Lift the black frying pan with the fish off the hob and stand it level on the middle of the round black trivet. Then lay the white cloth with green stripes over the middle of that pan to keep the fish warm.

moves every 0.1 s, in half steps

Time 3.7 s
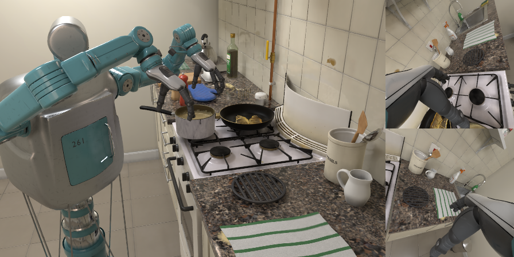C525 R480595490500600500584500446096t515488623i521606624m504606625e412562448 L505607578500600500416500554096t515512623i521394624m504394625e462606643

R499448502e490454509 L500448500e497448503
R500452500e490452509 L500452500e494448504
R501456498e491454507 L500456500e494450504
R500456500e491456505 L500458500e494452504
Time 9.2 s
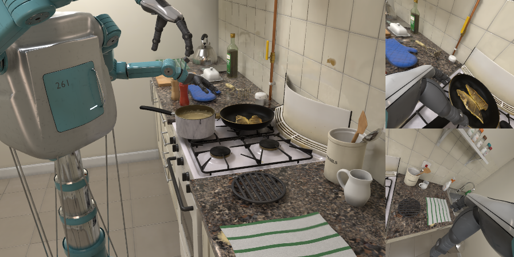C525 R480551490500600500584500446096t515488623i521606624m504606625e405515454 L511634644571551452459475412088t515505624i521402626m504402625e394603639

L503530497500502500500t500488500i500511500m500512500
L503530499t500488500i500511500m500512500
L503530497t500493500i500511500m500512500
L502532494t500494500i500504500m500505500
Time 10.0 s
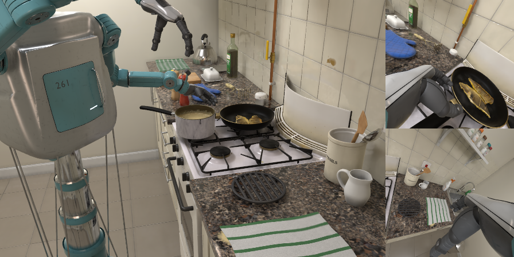C525 R480551490500600500584500446096t515488623i521606624m504606625e405515454 L512647641571551451458475413050t515486624i521421626m504421625e396608634

L497534490t500498500i500502500m500501500
L499532491t500501500i500498500m500499500
L499532491
L499530491i500498500m500499500
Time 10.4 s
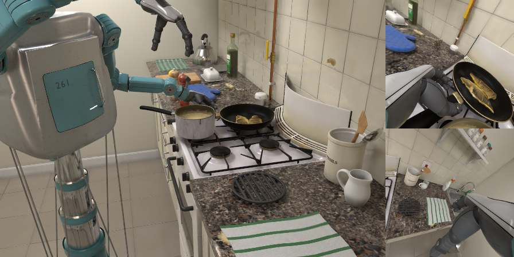C525 R480551490500600500584500446096t515488623i521606624m504606625e405515454 L512655639571551451458475413048t515484624i521422625m504421625e397611631

L500528494
L500526496
L499524497
L499520497
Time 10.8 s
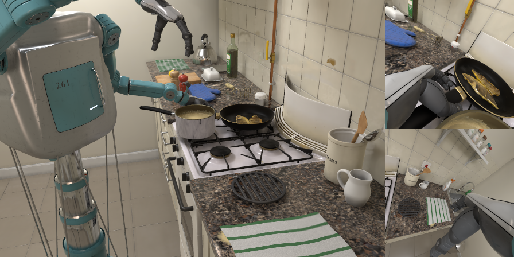C525 R480551490500600500584500446096t515488623i521606624m504606625e405515454 L512660638571551451458475413049t515485624i521421625m504421625e398613629

L501512498
hold
hold
hold
Li500505500m500505500
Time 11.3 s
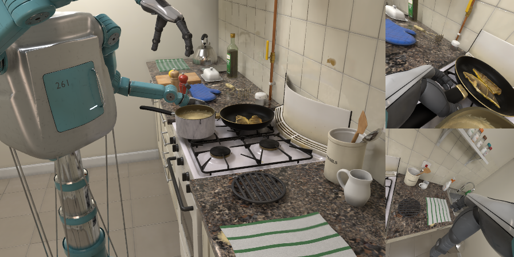C525 R480551490500600500584500446096t515488623i521606624m504606625e405515454 L512662638571551451458475413049t515485624i521422625m504421625e398613628

hold
Li500505500m500505500
Li500505500m500505500
Li500505500m500505500
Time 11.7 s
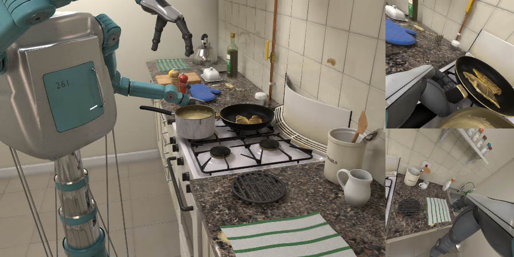C525 R480551490500600500584500446096t515488623i521606624m504606625e405515454 L512662638571551451458475413042t515486624i521428625m504428625e398613628

Li500501500m500505500
Li500499500m500505500
Lm500505500
Lm500505500
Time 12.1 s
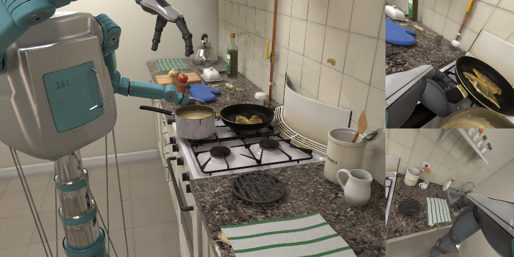C525 R480551490500600500584500446096t515488623i521606624m504606625e405515454 L512662638571551451458475413039t516486624i521427626m504435625e398613628

Lm500505500
Lm500505500
Lm500505500
Lm500505500
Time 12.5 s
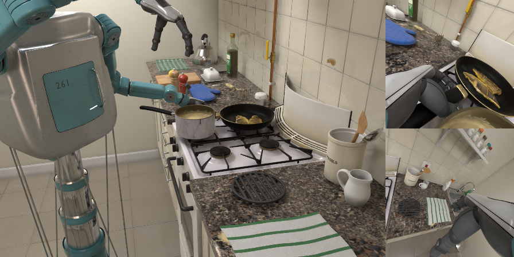C525 R480551490500600500584500446096t515488623i521606624m504606625e405515454 L512662638571551451458475413036t516486624i521427626m504441625e398613628

Lm500505500
Lm500505500
Lm500505500
Lt500497500i500502500m500500499
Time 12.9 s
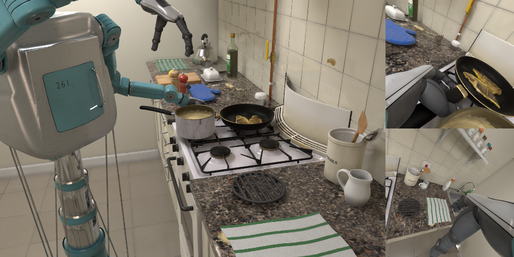C525 R480551490500600500584500446096t515488623i521606624m504606625e405515454 L512662638571551451458475413033t516486624i521427626m504447625e398613628

Lt500486498i500508498m500502498
Lt501480497i500512497m500503497
Lt500483497
Lt501484497i499513497m500503499
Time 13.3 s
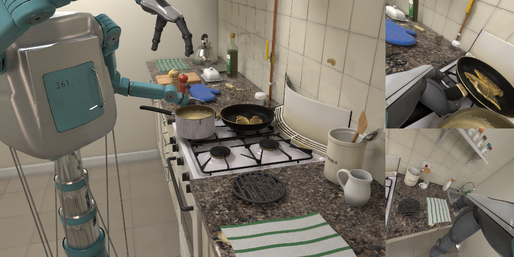C525 R480551490500600500584500446096t515488623i521606624m504606625e405515454 L512662638571551452458475413023t515477623i521429625m504450622e398614628

Lt501490498i499511497m500501500
Li499512497
Lt501489498i500511498
Lt501486497i500514497m500502500
L500494500t501484497i499515497m500503500
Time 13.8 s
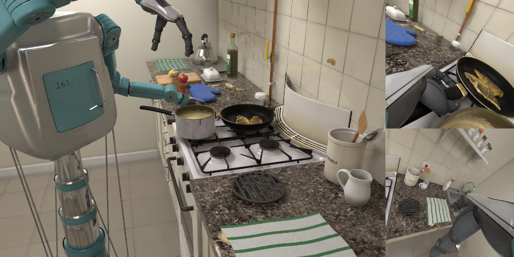C525 R480551490500600500584500446096t515488623i521606624m504606625e405515454 L512662638571551452458476412022t515476623i521428625m504451622e398614628

L501482503t501482496i499518496m500504500
L502470507t502487497i499516496m500501500
L503462508t504486496i499520495m500501499
L503454510499502497500t504482494i499522494m500502498e494478526
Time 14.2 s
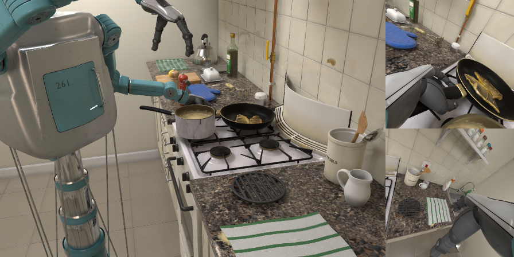C525 R480551490500600500584500446096t515488623i521606624m504606625e405515454 L512657639571552452459475412016t512472623i521427626m504454622e397612629

L502440512498502495500t506479493i500523493m500503498e490472531
L501430513498502493500t507477492i500523493m501504498e488472530
L502418512t509473490i500525492e486474525
L499414508498500488500t509473489e485476522
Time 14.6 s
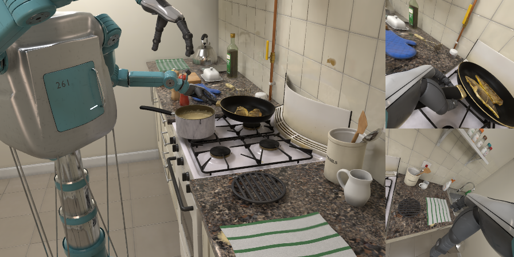C525 R480551490500600500584500446096t515488623i521606624m504606625e405515454 L512644642570552452458475413013t511471623i520429626m505455621e396607635

L498416506t509469488i500529491m500508498
L500428504m500508497
L501446503
L500466500497500490500
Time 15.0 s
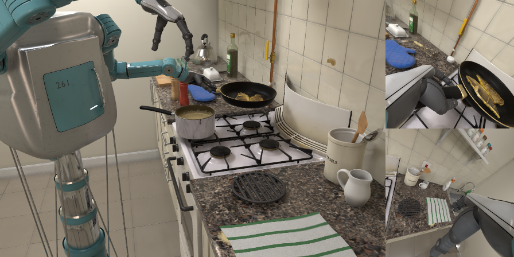C525 R480551490500600500584500446096t515488623i521606624m504606625e405515454 L512630643571551452458476413010t511470623i523430626m505460621e394603639

L497482501
L498492499
hold
Lt510469488i497529490
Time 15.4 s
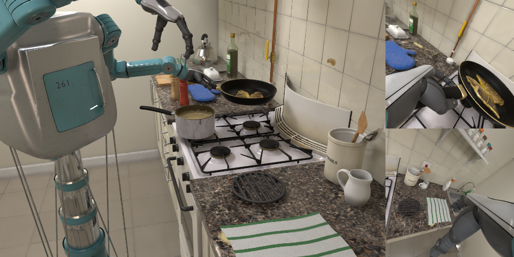C525 R480551490500600500584500446096t515488623i521606624m504606625e405515454 L512628643572550452458476413010t511470623i523430626m505461620e394602639

L498496499497500490500
R497500497 L497496497
R483500483 L499494480495504490500
R468500462 L500494461495508490500
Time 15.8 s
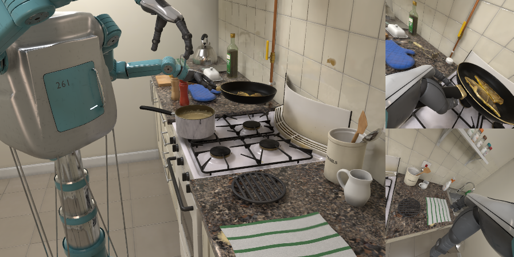C525 R479551489500600500584500446096t515488623i521606624m504606625e404515452 L512628642572548450456476413010t512470623i519429626m505460620e394603639

R452498440 L500494440496514488500
R441498427 L500494425495516490500
R433500420 L504492409494520489500e505508493
R432500417 L506494402494522489500e511508494
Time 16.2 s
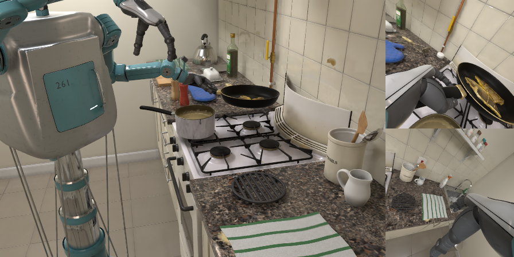C525 R468551474501600500584499446096t515488623i521606624m504606625e393516438 L513628626568545442446476419010t512470623i519429626m505460620e394605637

R432500417 L506494397495522490500e516514487
R432500417 L509494396495522491500e520520482
R431500419 L509494396496522494500
R431500419 L511494397496522494500
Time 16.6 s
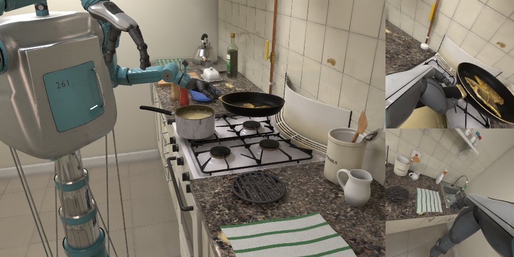C525 R453551457501600500584499446096t515488623i521606624m504606625e377519423 L514628604558543431434475429010t512470623i519429626m505460620e399609634

R433500418 L512496397497520492500
R433500418 L513496396497520492500
R433500418 L511496395496522494500
R433500418 L511494397496522494500e552512482
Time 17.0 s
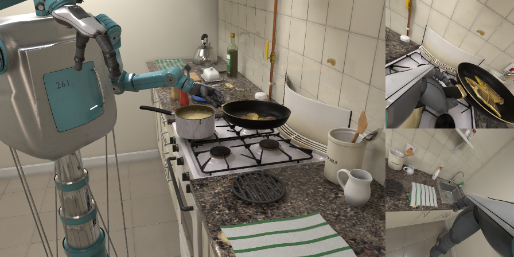C525 R441551442501600500584500446096t515488623i521606624m504606625e359525415 L517628584549543424425476438010t512470623i519429626m505460620e408614628

R434500422 L512500399496522494500e554512478
R438500428 L512506399496520494500
R450500442 L514518400496520494500
R466500456 L515530403496520494500
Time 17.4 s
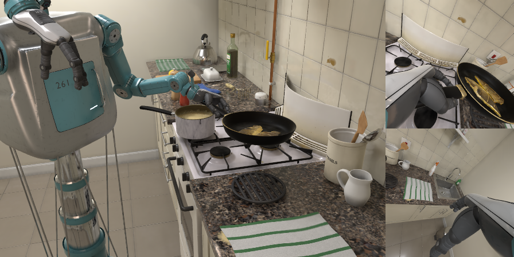C525 R428551426501600500584500446096t515488623i521606624m504606625e343532411 L519629562537543418417476450010t512470623i519429627m505460620e419618622

R481500477 L514542411495518496500
L513548417493516495500
L511546427493514495500
L509540439495510496500
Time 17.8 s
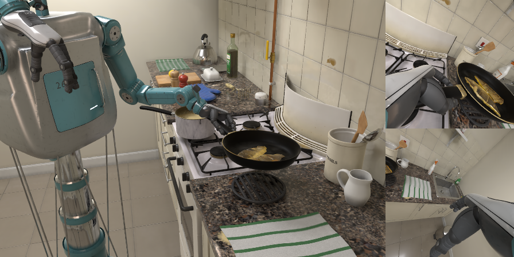C525 R424551421500600500584500446096t515488623i521606624m504606625e340533411 L522640541525543413410477463010t512470623i519429627m505460620e427621613

L505532455495508496500
L504522467493506495500
L501510486
hold
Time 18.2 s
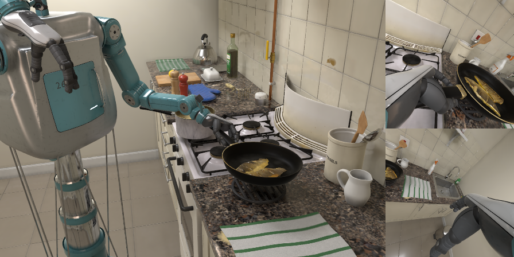C525 R424551421500600500584500446096t515488623i521606624m504606625e341533411 L523646533521543412409477467010t512470623i519429627m505460620e430622608

Lt508471488i501531489
L498494499493500497500
L498494499492500499500
hold
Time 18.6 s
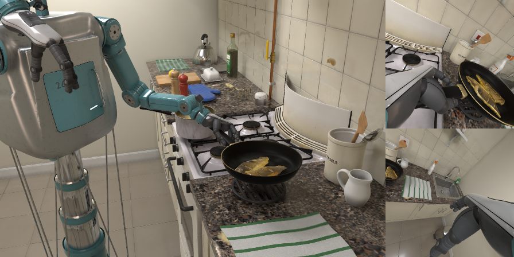C525 R424551421500600500584500446096t515488623i521606624m504606625e341533411 L523646533521543412409476467010t512470623i523429627m505461620e430622608

L499496502493500497500
hold
hold
hold
Lt509470488
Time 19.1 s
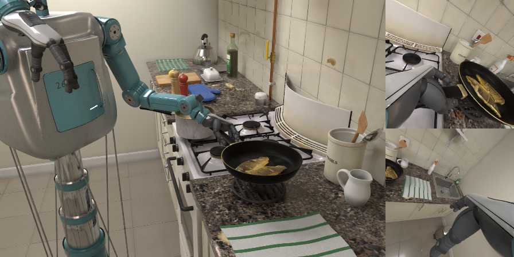C525 R424551422500600500584500446096t515488623i521606624m504606625e341533411 L523646534521543412409475467010t512470623i523429627m505461620e430622608

R498498499 L498494499
hold
L498494499
R497500501
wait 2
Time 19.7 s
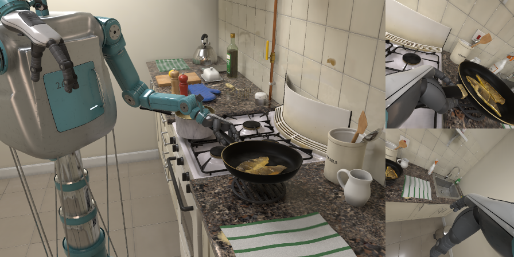C525 R424551421500600500584500446096t515488623i521606624m504606625e341533411 L523645533521543412409475467010t513470623i523429627m505461620e430622608

L498512499495500496500
L496530499500500496500
L496542500501502496500t510470488m500502499
L497542501501502496500
